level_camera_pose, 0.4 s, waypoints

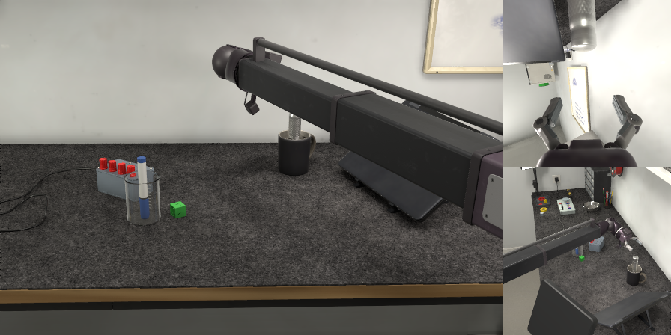R 111 378 1477, 80 30 51, -54 -1 84, 70. Camera 616, 0 38 92, 100 -1 0
R528595619580530551446499584070

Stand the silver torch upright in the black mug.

hold
